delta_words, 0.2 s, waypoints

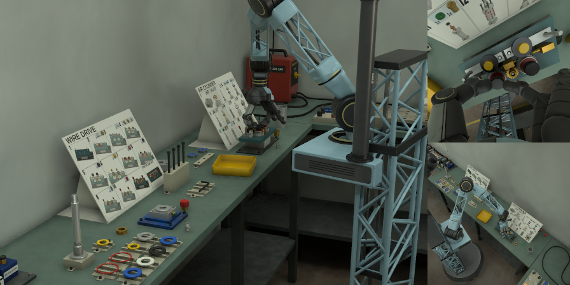R 190 707 2635, 0 100 1, 78 0 62, 20, tips 0 -25 158, 30 120 161, 0 18 160, -30 118 163. Base. Camera 809, 0 28 96, 100 1 0

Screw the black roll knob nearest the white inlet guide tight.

R down 1 cw 5 close 15t500504499i500500499m500496498r500502498 B500500500
